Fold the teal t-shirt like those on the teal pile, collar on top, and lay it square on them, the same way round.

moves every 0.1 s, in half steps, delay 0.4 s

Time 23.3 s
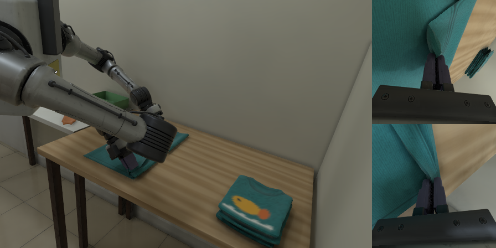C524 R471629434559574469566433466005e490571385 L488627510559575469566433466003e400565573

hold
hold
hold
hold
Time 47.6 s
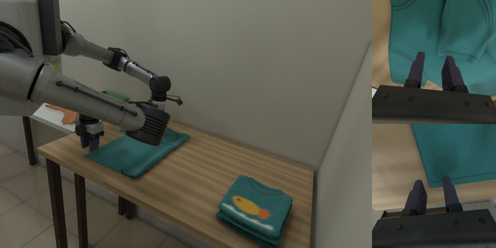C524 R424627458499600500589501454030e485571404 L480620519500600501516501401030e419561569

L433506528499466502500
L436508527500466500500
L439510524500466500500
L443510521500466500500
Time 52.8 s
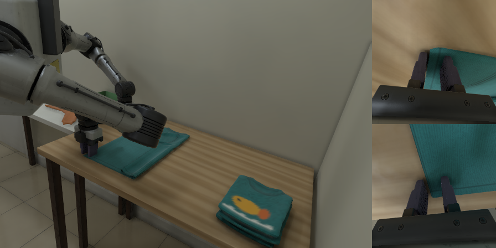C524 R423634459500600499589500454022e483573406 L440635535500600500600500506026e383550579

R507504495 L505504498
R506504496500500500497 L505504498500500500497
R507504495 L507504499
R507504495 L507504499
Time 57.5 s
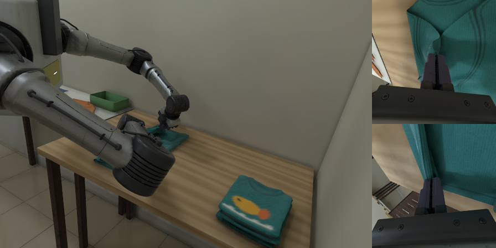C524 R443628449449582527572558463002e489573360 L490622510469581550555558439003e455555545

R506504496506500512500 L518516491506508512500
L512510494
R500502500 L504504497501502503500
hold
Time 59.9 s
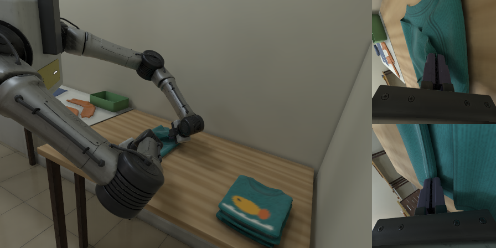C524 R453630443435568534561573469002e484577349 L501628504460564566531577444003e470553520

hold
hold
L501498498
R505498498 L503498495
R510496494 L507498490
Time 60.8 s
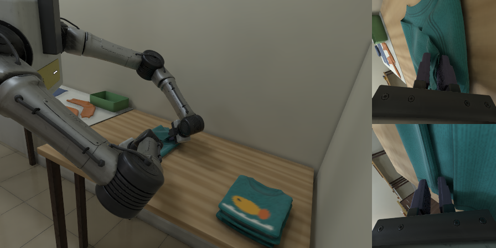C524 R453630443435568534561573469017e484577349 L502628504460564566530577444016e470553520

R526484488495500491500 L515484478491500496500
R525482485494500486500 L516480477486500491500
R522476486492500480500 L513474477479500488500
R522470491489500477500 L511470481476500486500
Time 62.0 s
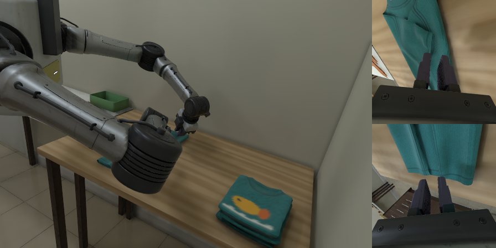C524 R465617437458588522578548460017e492559348 L509616492474586543542550425016e469544526

B500500501
B500500506
B500500515
B500500526
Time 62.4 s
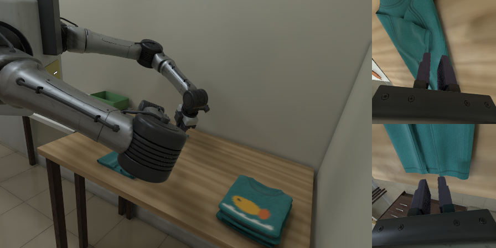C524 R466615437465592519581540458017e494556349 L509614491478591536544542421016e467543530

B500500536
B500500546
L499500502 B500500555
B500500563
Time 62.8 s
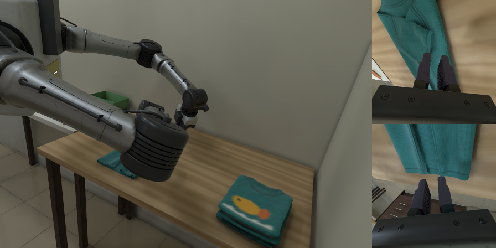C524 R466615438464592518582540460017e495556351 L508614493477591536546542422016e465543532

B500500570
B500500576
B500500579
B500500582
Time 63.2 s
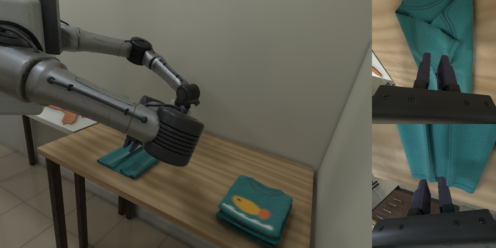C524 R464615448462591514587540470017e504556366 L499614509473591533555542428016e451543541

B500500583
B500500582
B500500580
B500500576
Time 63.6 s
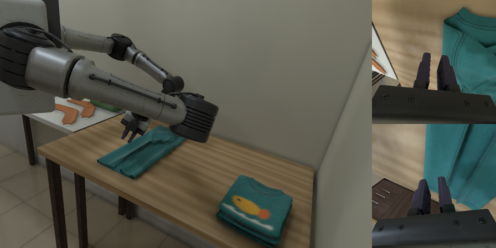C524 R457615464460591505591540490017e514556392 L479614531467591526569542442016e425543553

B500500572
B500500565
B500500558
B500500549
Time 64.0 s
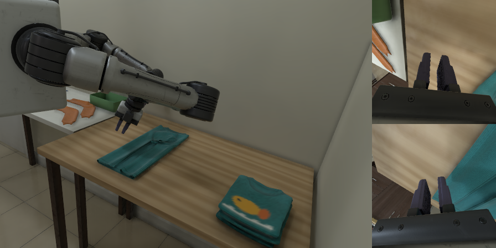C524 R446615481460591496591540512017e519556424 L451614551461591517581542460016e394543559

B500500540
B500500529
B500500518
B500499508
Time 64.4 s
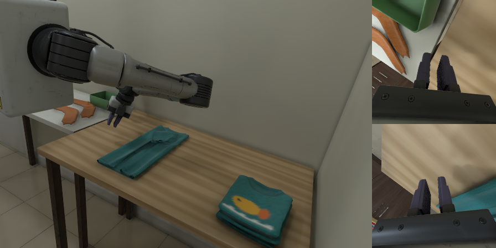C524 R435615491461591488587540529017e517556450 L426614561459591510587542476016e369543558

B500493502
B500481499
B500466499
B500453500
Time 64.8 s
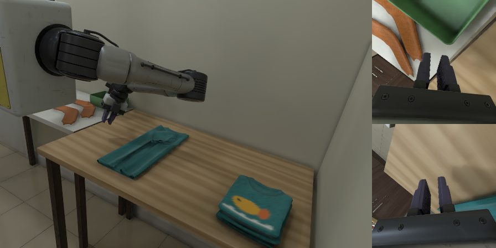C524 R429615496463591484584540537017e514556462 L414614564458591506589542485016e357543556

B501444500
B501438500
B501436500
B501438500
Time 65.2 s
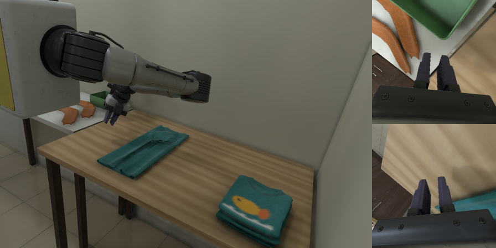C524 R434615493463591484584541537017e520556459 L419613561458590506589543485016e363543552

B500443500
B500452500
B501463500
B500476500
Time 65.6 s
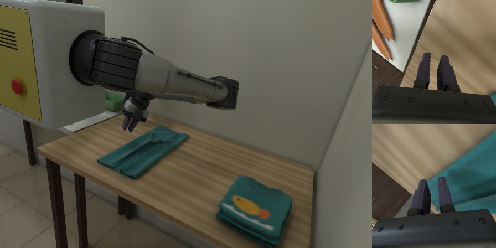C524 R457615481463591484584540537017e543556447 L442614549458591506589542485016e385543541

B500490500
hold
hold
hold
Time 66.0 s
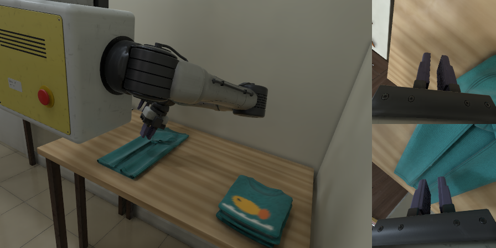C524 R476615470463591484584540537017e561556437 L461614539458591506589542485016e404543531

hold
hold
hold
hold
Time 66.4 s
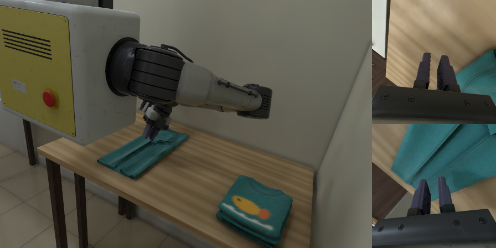C524 R477615470463591485584541537017e563556436 L462614539458590506589543485016e406543530

R501500489501498498520 L493500468497512496520
R502500479504494497500 L488500437494526495500
R501502471504492495500 L484502423492532494500
R501502471504492495500 L485504426492532494500
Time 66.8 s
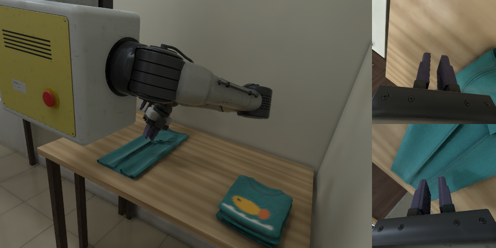C524 R478615470463591484584540537017e563556436 L463614538458590506589543485016e406543530

R501502471507492495500 L486502429492532494500
R502502468507490495500 L486502429492532494500e486498502
R500502464505490494500 L487504429492532494500
R499502466505490494500 L488504432492530494500
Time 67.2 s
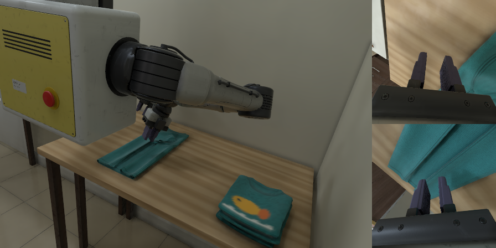C524 R478615466465592485583538540023e564556435 L461614528462592509587539470031e402543530

R499502466507488495500 L487504436490530493500
R501504465508488493500 L486504438490532493500
R500504464508488493500 L486506438492532494500
R500504464508486493500 L488506438492532494500e505504498
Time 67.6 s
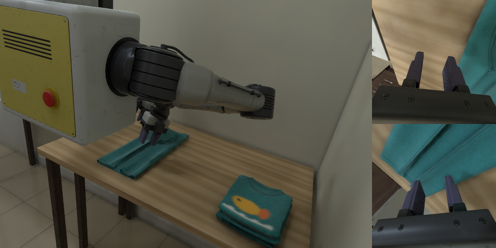C524 R478616459470594487582533547037e565556434 L458614513469594512579533449036e398543531

R499504466508486493500 L489504439492530494500
R499504466508486493500 L489504444492530494500
R496506467508486493500 L489506446492532494500
R495506469509486491500 L489506446492532494500
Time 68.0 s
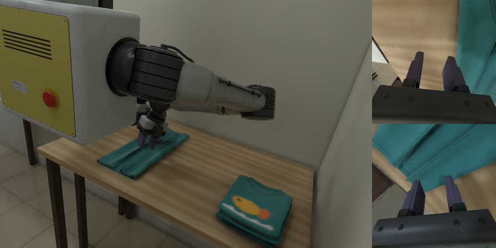C524 R478616452475596490579526556037e566556433 L455615500476596512567526430036e397545531

R494508471507486490500 L489506446492530494500
R493508472509486491500e485506517 L488506447492532494500
R492508476508486493500 L489506450492532494500
R492506480508486493500 L490508451492532494500
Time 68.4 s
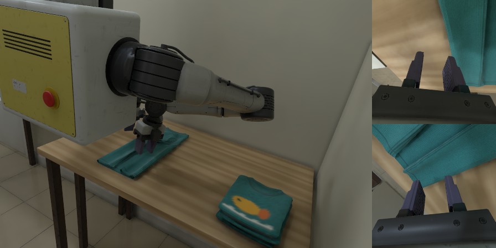C524 R478617445481598494574518565037e565557434 L452616488483598512550519415036e398547530

R492508480503488493500 L490508451492532494500
R492508480503488495500 L490508453492532494500
R491508482500488496500 L489506455492530494500
R492510485500488496500 L490506457492530494500e513508495
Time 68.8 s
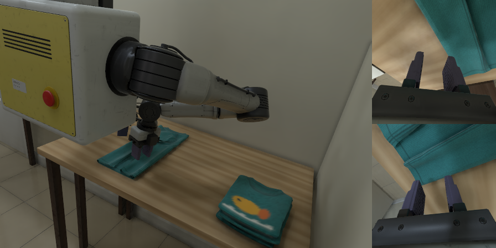C524 R476619439488599498568509573037e562559437 L450617477490599509530512405036e400549530

R492512485500490496500 L489508459492530494500
R494512486502490496500 L490510462494530495500
R494512486502490496500 L490510462495528497500
R493510488500490496500 L491510464498526499500
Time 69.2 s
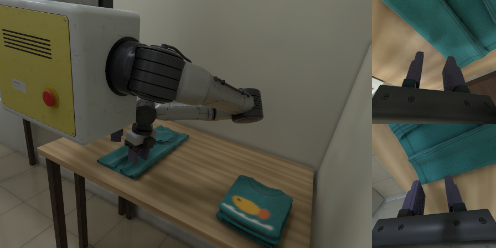C524 R474621436492600500561505579037e558561440 L448619467496600505508505400036e402553529

R493510492500490496500 L490514466500524500500
R495510493500492496500 L489516468500524500500
R495510493502492496500 L488518470500526500500
R494510495502492496500 L490518471500526500500
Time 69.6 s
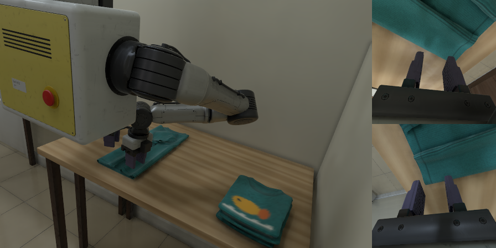C524 R473623432495600500555503584037e555564442 L445621458500600501486501401036e405555527

R495510497501494498500 L491520473500524500500
R495508497499494497500 L493518477500522500500
L495512487500514500500
hold
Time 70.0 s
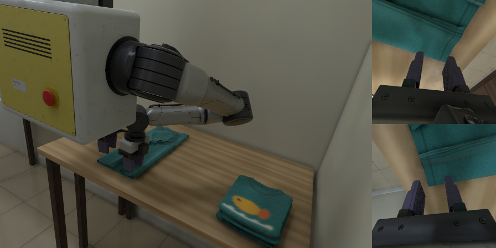C524 R472625431498600500549501587037e551566445 L443624452501600501468501405036e411559525

hold
hold
R500504500503500499500 L500504500503500499500
R500508500505500498500 L500508500505500498500e511504496
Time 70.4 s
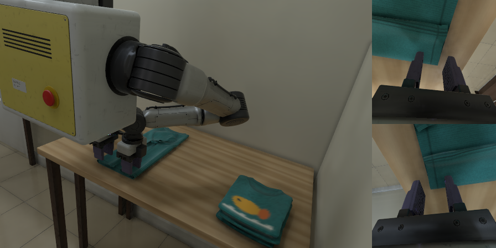C524 R471627430500600500546500589037e549567446 L441628447501600501454501411036e415562522

R498512499506500496500 L501512498506500496500
R498514499508500497500 L501512498506500496500
R498514499508500497500 L501514498506500496500
R499514497506500496500 L500514500506500496500
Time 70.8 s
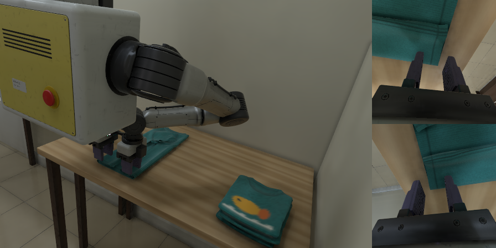C524 R471627430501600501546499589037e549567446 L441628447501600502454502411036e416563522

R498512499506500496500 L500512500506500496500
R500510500506500496500 L500510500506500496500
R500506500
hold
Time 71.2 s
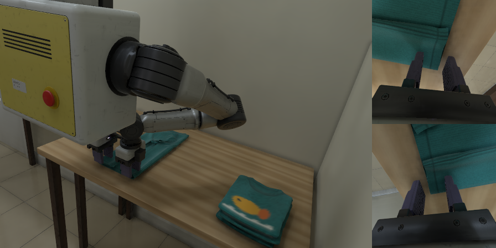C524 R470630430503600506546493589037e547570446 L441631447504600506454507411036e418565521

hold
hold
R500502500 L500502500
L500504500
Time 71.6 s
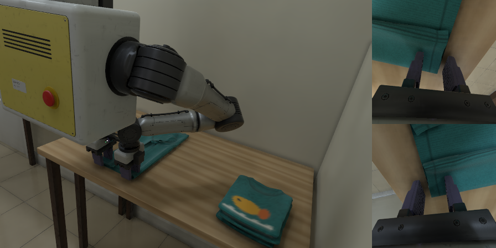C524 R470632430505599509545489588037e546572446 L441633447506599509454511412036e418567519

R500504500 L500504500
R500506500 L499504502
R500506500 L499506502
R500504500 L500506500
R500504500 L500506500
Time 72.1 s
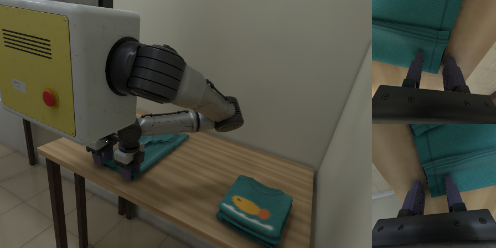C524 R470632430505599509545489588037e546573446 L442633447506599509454511412036e418567519

R502506501 L500504500
R501506503500500500495 L500504500500500500496
R499506502 L500504500
L500506500
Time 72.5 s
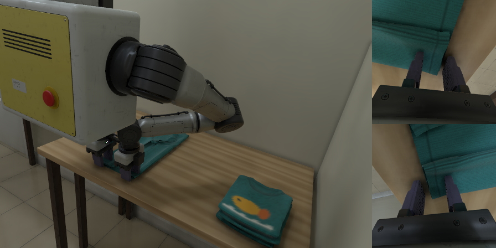C524 R470633430505599509545489588037e546573446 L441634447506599509454511412036e418568519

L500506500500500500506
R501504503500500500495 L501506503500500500490
R503504504 L502504505500500500495
R502504505500500500494 L504504506500500500496
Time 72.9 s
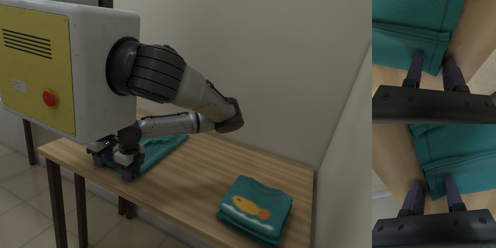C524 R470634430505599509545490588033e546573446 L441635447506599509454511412036e418568519

R504504506 L504504506
R502504505500500500496 L504502506502500501490
R504504506 L503504508
R503504504500500500495 L502504505500500500493
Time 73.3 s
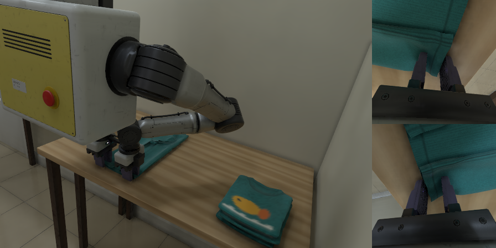C524 R470634430505599509545490588027e546573446 L442635447505599509454510412026e418568519

R505504504 L500504504
R503504504500500500496 L500504504500500500497
R504504506 L502504505
R503504504497500501497 L502504505499500502496
